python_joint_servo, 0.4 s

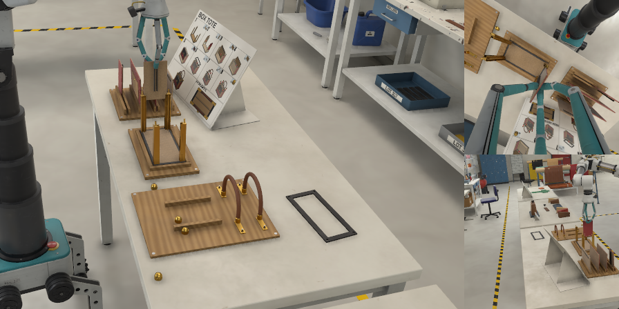R joints 117 45 -120 112 -78 76 158, 430 -160 238, 0 -5 -100, 12 99 -5, 2, tips 0 -14 197, 4 -1 199, -4 -1 199. Torso joints 480. Base. Camera -89 -1647 909, 41 75 -53, 90 -43 8
arm.servo_j([2.036, 0.788, -2.103, 1.960, -1.361, 1.326, 2.752])
arm.gripper.move(0.002)
arm.move_thumb(0.000, -0.014, 0.197)
arm.move_index(0.004, -0.001, 0.199)
arm.move_middle(-0.004, -0.001, 0.199)
torso.move(0.480)
base.move(0.000, 0.000, 0.000)

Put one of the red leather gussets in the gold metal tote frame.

arm.servo_j([2.015, 0.787, -2.111, 1.963, -1.384, 1.307, 2.760])
arm.gripper.move(0.022)
arm.move_thumb(0.000, 0.000, 0.193)
arm.move_index(-0.022, -0.013, 0.187)
arm.move_middle(0.022, -0.013, 0.186)
